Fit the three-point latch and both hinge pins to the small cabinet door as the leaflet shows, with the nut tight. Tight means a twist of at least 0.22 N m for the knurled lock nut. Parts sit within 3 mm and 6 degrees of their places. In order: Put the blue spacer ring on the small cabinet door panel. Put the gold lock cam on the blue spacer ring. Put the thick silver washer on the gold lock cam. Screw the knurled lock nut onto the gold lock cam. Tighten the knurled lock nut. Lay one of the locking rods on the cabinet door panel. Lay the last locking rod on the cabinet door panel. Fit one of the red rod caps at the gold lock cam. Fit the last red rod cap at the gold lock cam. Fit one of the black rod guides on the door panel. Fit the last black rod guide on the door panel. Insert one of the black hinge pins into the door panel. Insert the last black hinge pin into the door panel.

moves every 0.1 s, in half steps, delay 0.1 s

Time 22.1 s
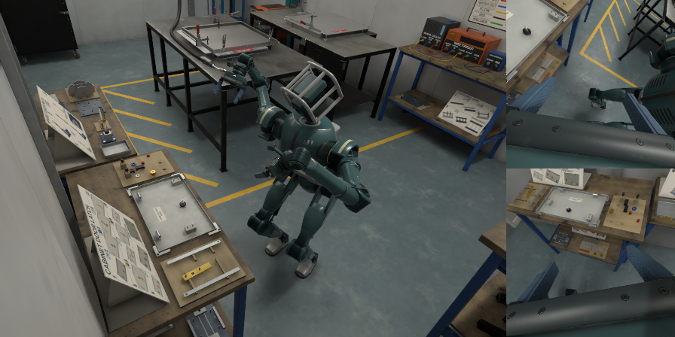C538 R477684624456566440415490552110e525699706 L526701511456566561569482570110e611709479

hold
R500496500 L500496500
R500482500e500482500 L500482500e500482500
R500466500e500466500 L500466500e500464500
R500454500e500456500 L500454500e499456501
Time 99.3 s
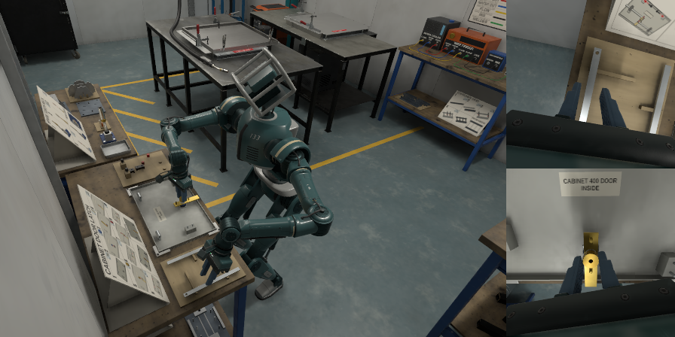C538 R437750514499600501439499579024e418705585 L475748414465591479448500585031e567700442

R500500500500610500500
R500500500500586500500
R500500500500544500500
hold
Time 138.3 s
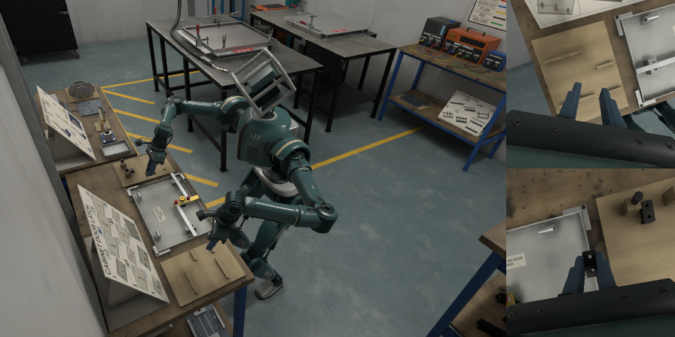C538 R397745546464592481450498587019e414702633 L476730437462592500499499600030e570697443

R565500415499498499500
R567500414
R567500414
R565500415
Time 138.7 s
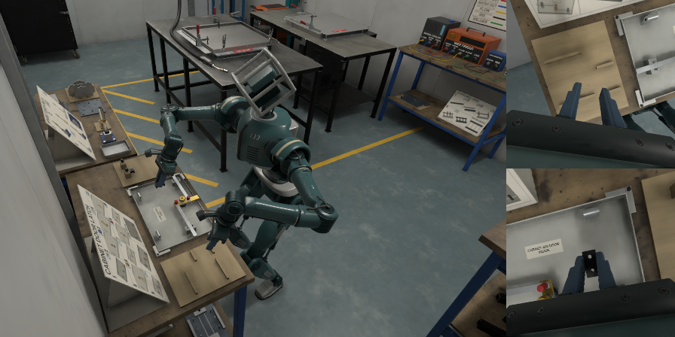C538 R411745527465592481449499586019e412703612 L476730437462593500499499600030e570697443

R567500416e518492397
R568500415
R567500414
R565500415
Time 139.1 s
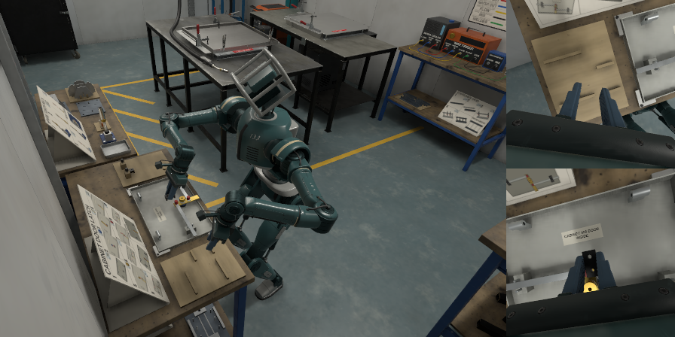C538 R426745508465592481450499586019e415702590 L476730437462593500499499600030e570698443

R565500415
R565500415
R565502415
R561504419
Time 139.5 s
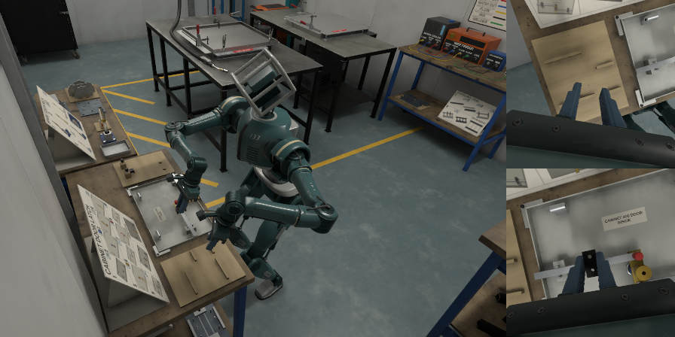C538 R439745492465592481450499586019e426701569 L476730437462593500499499600030e570698443

R546510439
R529512461
R512510483
R501506496500498500500
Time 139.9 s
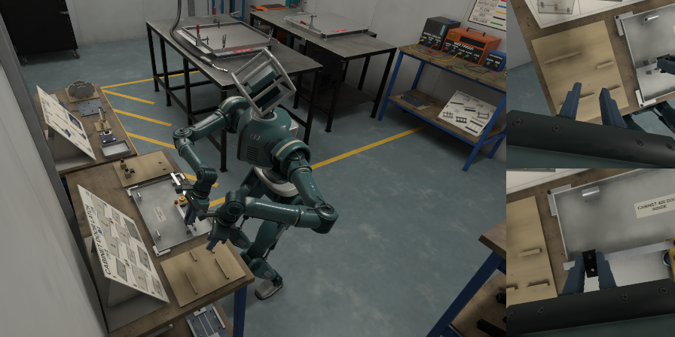C538 R449747478465591481449499586019e437701557 L476730437462593500499499600030e570698443

R500504500
hold
hold
hold
R500506500
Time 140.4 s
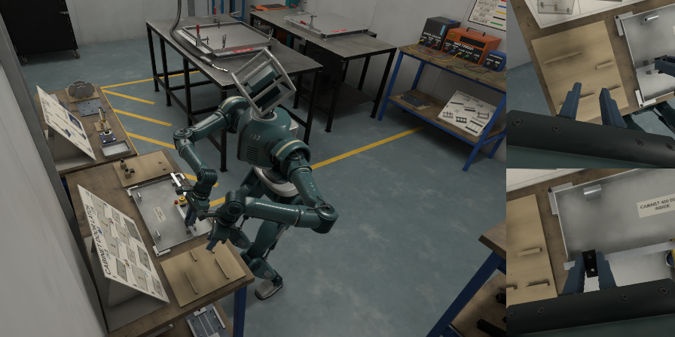C538 R450748478465591480449499586019e437702556 L476730437462592500499499600030e570698443

R500512500
R499514501
R499512501
R500508500
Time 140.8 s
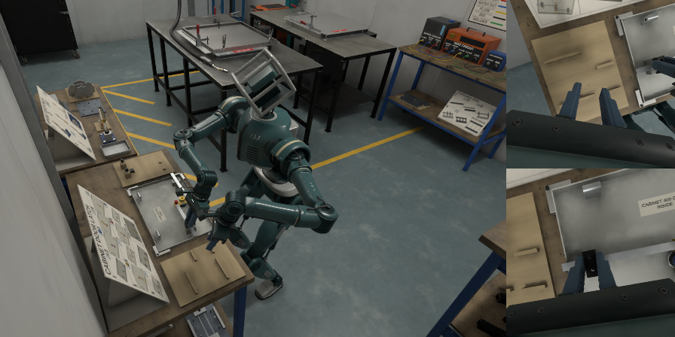C538 R449750478465591480449499586019e437703556 L476730437462592500499499600030e570698443

hold
hold
hold
R500508500
R500516500
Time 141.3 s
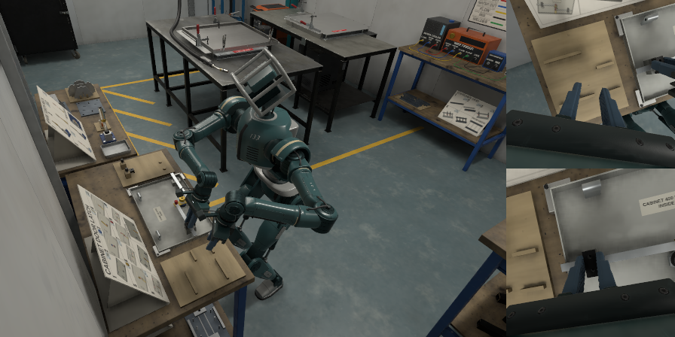C538 R449751478465591480449499586019e437703556 L476730437462592500499499600030e570698443

R500520500
R500520500
hold
hold
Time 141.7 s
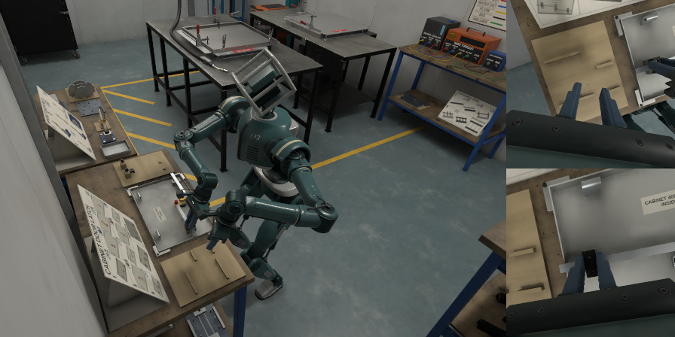C538 R449753478464591480449499586019e437705556 L476730438462592500499499600030e570698443

R500506500
R500496500
R500494500
hold
